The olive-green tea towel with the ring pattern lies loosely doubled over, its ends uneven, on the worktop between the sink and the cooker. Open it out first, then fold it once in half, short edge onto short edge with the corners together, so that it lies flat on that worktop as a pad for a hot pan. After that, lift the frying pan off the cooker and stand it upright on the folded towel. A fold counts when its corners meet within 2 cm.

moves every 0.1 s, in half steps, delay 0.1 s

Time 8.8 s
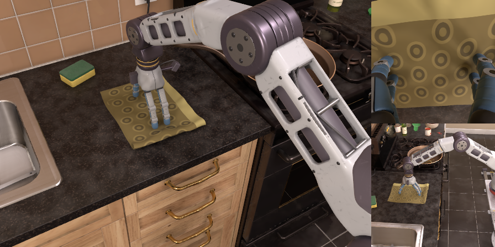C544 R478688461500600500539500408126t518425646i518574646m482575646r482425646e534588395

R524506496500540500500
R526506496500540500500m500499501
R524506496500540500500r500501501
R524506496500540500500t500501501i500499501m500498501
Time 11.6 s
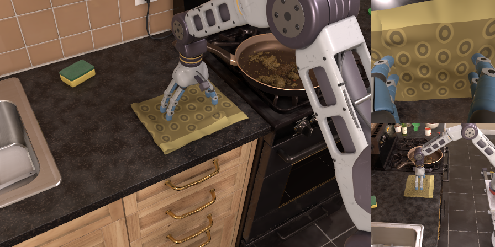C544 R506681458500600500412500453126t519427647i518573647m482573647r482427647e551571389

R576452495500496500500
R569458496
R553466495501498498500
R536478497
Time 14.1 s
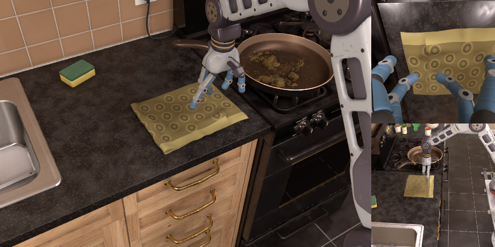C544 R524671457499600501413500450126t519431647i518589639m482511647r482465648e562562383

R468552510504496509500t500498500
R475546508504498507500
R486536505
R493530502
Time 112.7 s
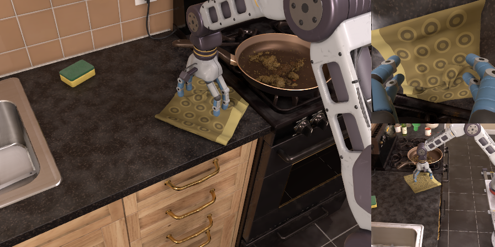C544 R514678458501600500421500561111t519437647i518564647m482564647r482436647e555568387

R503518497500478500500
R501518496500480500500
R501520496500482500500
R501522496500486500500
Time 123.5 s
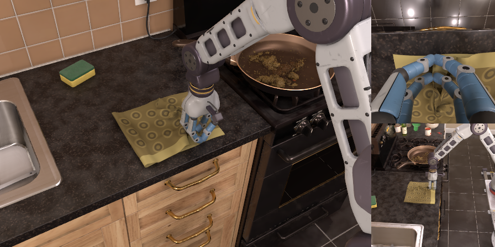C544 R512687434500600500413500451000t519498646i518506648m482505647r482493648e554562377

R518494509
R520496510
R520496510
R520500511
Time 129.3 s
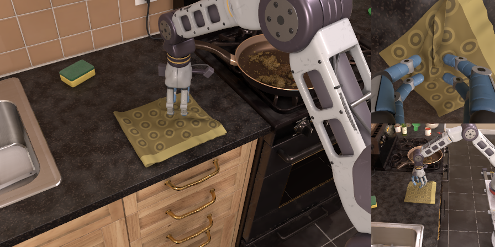C544 R498681454500600500492500400036t519473646i518525646m482526646r482474646e546572388

Rt500501501i500501501m500501501r500499501
Ri500506503m500506503r500495503
R504506499t500495503i500508505m500508505r500492505
R511510499t500503500i500500501m500499501r500501501
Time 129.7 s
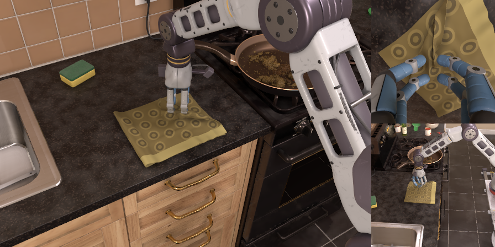C544 R498681454500600500493500400027t519477646i518520646m482520646r482480646e546572388

R513514499t500505500i500497500r500503500
R511514499t500502499i500496499m500497499r500504499
R506516500t500508497i500486495m500487495r500513495
R504516501t499500500i500499500m500500501r500501500
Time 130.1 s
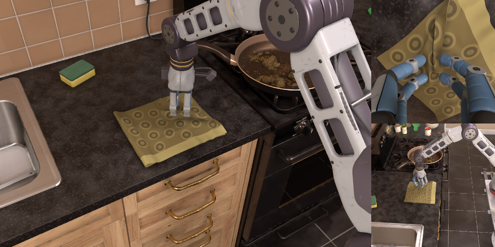C544 R500684454500600500493500400020t519481646i518517646m482517646r482483646e547573388

R500518500t500505499i500493498m500493498r500507498
R501516498t500498502i500507503m500506503r500493503
R501510498
Ri500506502r500494502
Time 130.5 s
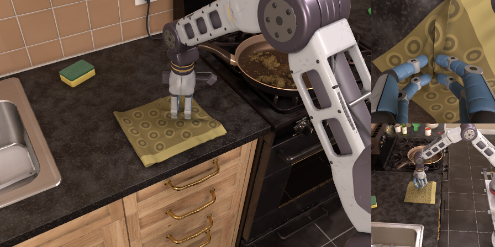C544 R500687454500600500493500400013t519484646i518513646m482513645r482487645e546574389

hold
Rm500501500
Rt500502500i500498500m500498500r500502500
Rt500505500i500494500m500494500r500505500
hold
Rt500505500i500494500m500494500r500505500
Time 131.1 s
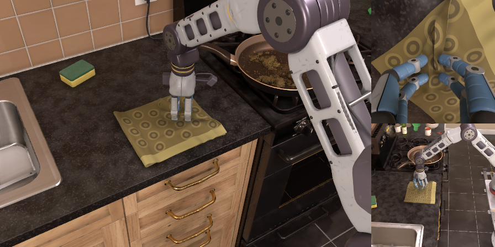C544 R500687454500600500493500400012t519486647i518514647m482514647r482485647e546574389

Rt500505500i500494500m500494500r500505500
Rt500505500i500494500m500494500r500505500
Rt500505500i500494500m500494500r500506500
Rt500505500i500494500m500494500r500506500
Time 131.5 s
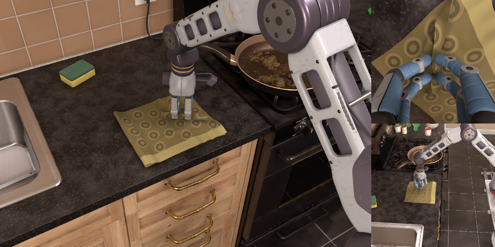C544 R500687454500600500493500400001t519491647i518509647m482508647r482490647e546574389

Rt500506500i500493499m500494500r500506500
Rt500507499i500492498m500494499r500507499
Rt500509496i500487494m500489495r500511495
Rt500522488i500468482m500470482r500529483
Rt500532478i500454466m500457466r500542468
Rt500536475i500451460m500454461r500544463
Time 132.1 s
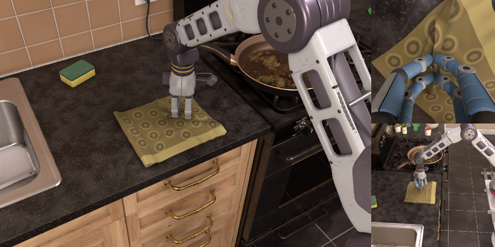C544 R500687454500600500493500400000t518493648i518507648m482504647r482495647e546574389

hold
Rm500455462
hold
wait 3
Ri500453462
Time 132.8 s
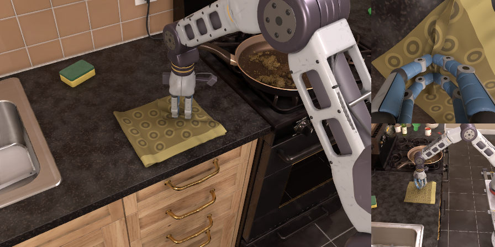C544 R500687454500600500493500400000t518492648i518506648m482504647r482495647e546574389

hold
hold
hold
hold
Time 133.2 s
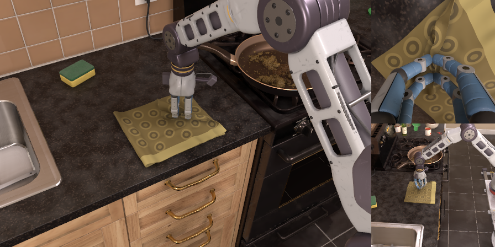C544 R500687454500600500493500400000t518493648i518506648m482504647r482495647e546574389

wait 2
R501490502500502500500
R505478505500504500500
R508472508500512500500
R510476511500518500500
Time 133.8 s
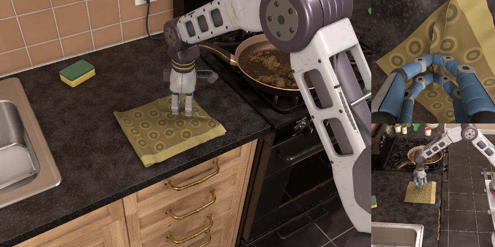C544 R501683455500600500489500401000t518493648i518506648m482504647r482495647e547572388

R506486510500516500500
hold
hold
hold
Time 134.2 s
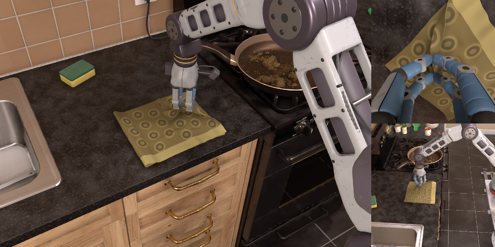C544 R502682456500600500482500402000t519493648i518506648m482504647r482495647e548572388

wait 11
R503498505500512500500
R507498512500526500500
R510500517500534500500
R510502517500538500500
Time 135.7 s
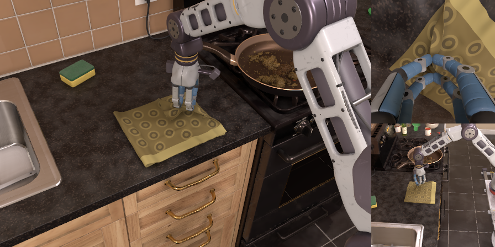C544 R503681458500600500468500405000t519493648i518506648m482504647r482495647e549573390

R510502517500538500500
R508502517500538500500
R510504517500536500500
R512506518500536500500
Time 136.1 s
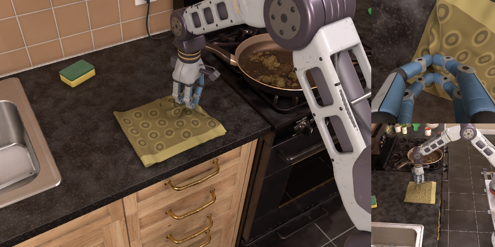C544 R505682461500600500446500416000t518493648i518506648m482504647r482495647e549574391

R511510520500538500500
R509512519500538500500
R510510517500536500500
R510508515500530500500
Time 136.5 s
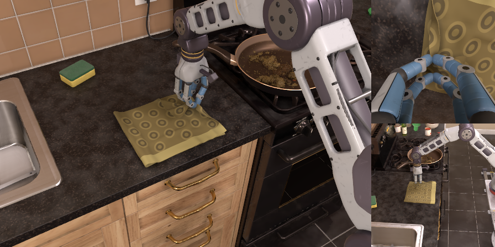C544 R507684465500600500426500433000t518493648i518506648m482504647r482495647e550576394

R506506510500520500500
hold
hold
hold
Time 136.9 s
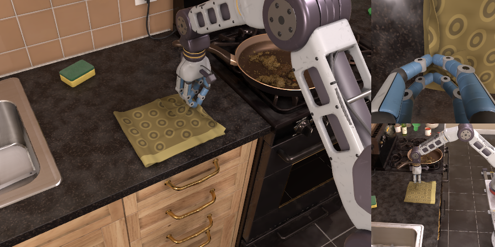C544 R508685467500600500419500442000t518493648i518506648m482504647r482495647e550577395

R504506499500502500500
R507512498500506500500
R507510498500506500500
hold
hold
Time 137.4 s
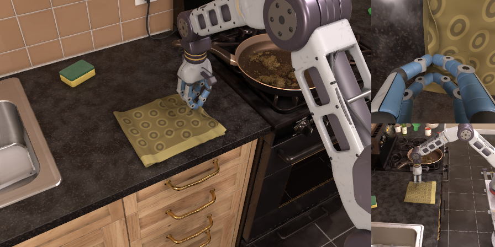C544 R509686466500600500417500444000t518493648i518506648m482504647r482495647e550577396

hold
Ri500454463m500455463r500544465
Rt500524485i500467477m500469477r500531478
Rt500498495i500497494m500499494r500501495
Rt500480498i500521499m500523499r500478499
Rt500477499i500526500m500525500r500475501
Rt500479501i500526502r500478502
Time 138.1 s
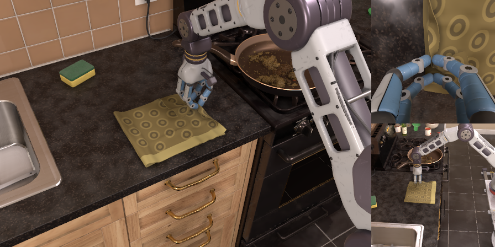C544 R509686466500600500417500444014t518482646i518513645m482513645r482487645e550577396

Rt500492501i500512501
Rt500499500i500503500
hold
Rt500501500
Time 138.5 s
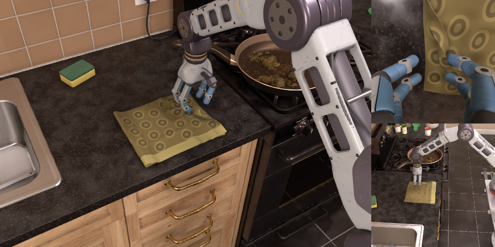C544 R509686466500600500417500444045t518469646i518531647m482529647r482470647e550577396

R500498500i500499500
R500496500
R500494500
hold
R500494500
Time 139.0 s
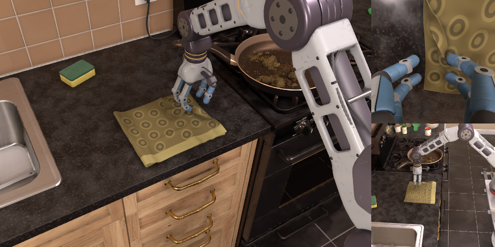C544 R509686466500600500417500444044t518470647i518530647m482530647r482470647e550577395

R500490500
R500484500
R498470499
R496458499500498500500
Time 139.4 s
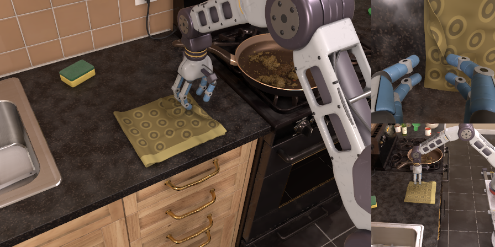C544 R509682466500600500417500444044t518470647i518530647m482530647r482470647e551576394

R494460500500488500500
R494472500500476500500
R490480499500466500500
R488480497500464500500
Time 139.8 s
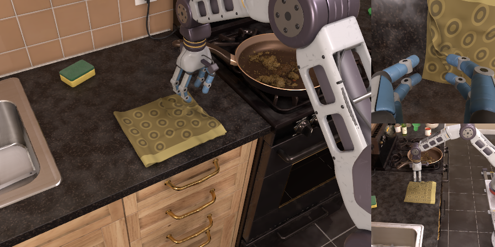C544 R508676466500600500424500435044t518470647i518530647m482530647r482470647e551574393

R488482499500464500500
R488480499500466500500
R490484499500470500500
R492488498500476500500
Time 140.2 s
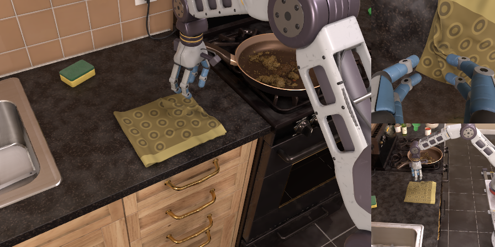C544 R505672466500600500444500417044t518470647i518530647m482530647r482470646e551573392

R494492500500486500500
hold
R500500500
hold
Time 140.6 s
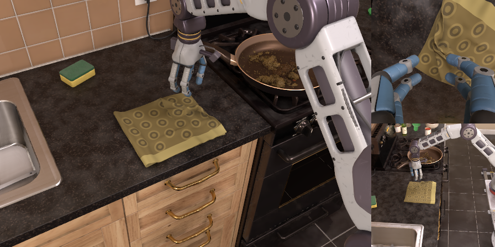C544 R504671466500600500450500414044t518470647i518530647m482530647r482470647e550573391

R500502500500498500500
R495506497500486500500
R488510491500470500500
R483516485500458500500
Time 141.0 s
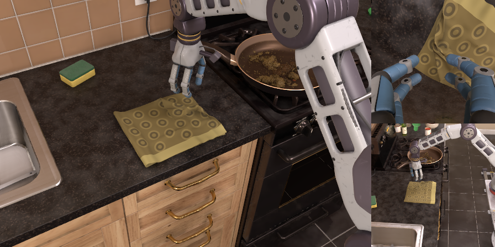C544 R504672465500600500455500411044t518470647i518530647m482530647r482470646e550573391

R482520483500450500500
R482520483500446500500
R480520482500444500500
R478520482500444500500
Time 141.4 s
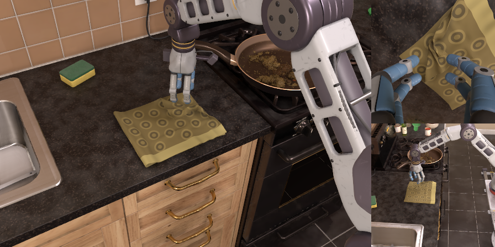C544 R499676462500600500495500400044t518470647i518530647m482530647r482470646e547574390

R480520482500446500500
R484518483500454500500
R489514489500464500500
R493508494500480500500
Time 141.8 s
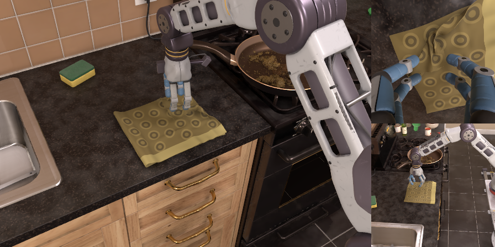C544 R496679458500600500525500403044t518470647i518530647m482530647r482470646e546575390

hold
hold
hold
R500510500t500503500i500497500m500497500r500503500
R500518500t500506498i500492498m500492498r500508498
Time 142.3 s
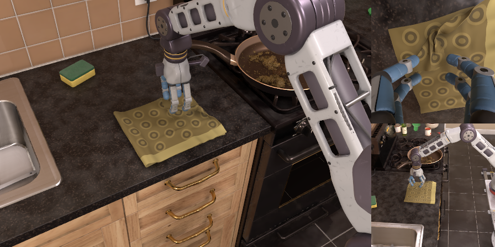C544 R496680458500600500530500405044t518470647i518530647m482530647r482470647e545575390

R498526499500502500500t500501500i500499500m500499500r500501500
R498524499t500503499i500495499m500495499r500504499
R498524499500502500500t500499501i500502501m500502501r500498501
R500522500
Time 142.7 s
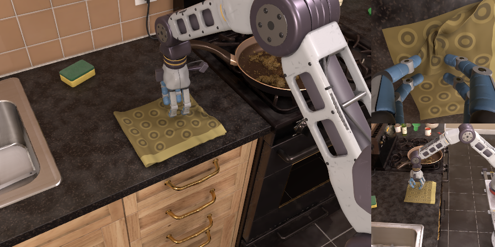C544 R495685458500600500529500404035t518474646i518525646m482525646r482475646e544577391

hold
R500506500
hold
hold
hold
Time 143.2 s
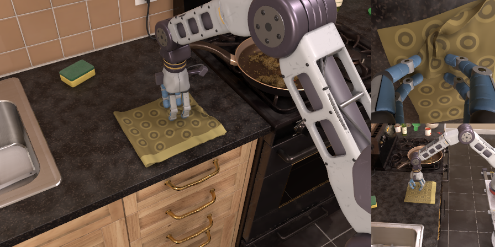C544 R495687458500600500529500404038t518473647i518527647m482526647r482473646e543578392

Ri500499500
Rt500504500i500496500m500496500r500504500
Rt500505500i500495500m500495500r500505500
Rt500505500i500495500m500495500
Rt500505500i500495500m500495500r500505500
Rt500505500i500495500m500495500r500505500
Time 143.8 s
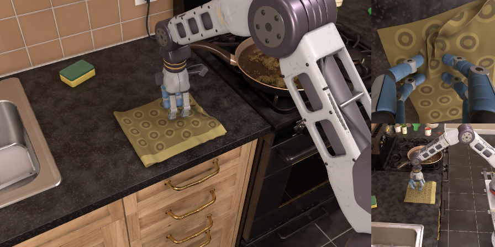C544 R495687458500600500529500404027t518479647i518521647m482521647r482478646e543578392

Rt500505500i500495500m500495500r500505500
Rt500505500i500495500m500495500r500505500
Rt500505500i500495500m500495500r500505500
Rt500505500i500495500m500495500r500505500
